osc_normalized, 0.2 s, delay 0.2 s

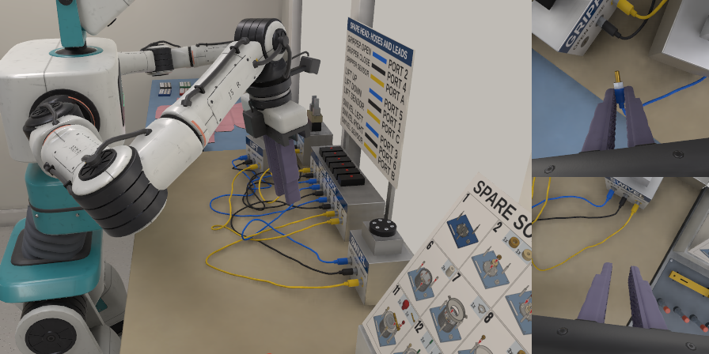R 405 -350 1101, 19 4 -98, 24 -97 1, 23. L 576 420 914, 11 -13 -99, -76 -65 0, 12. Base. Camera 175 -1088 1497, 23 87 -43, 97 -25 1

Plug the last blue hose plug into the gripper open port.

[0.000, 0.000, 0.000, 0.000, 0.000, 0.000, 0.64, 0.068, -0.011, -0.001, 0.005, -0.007, 0.234, 1.00, 0.000, 0.000, 0.000]
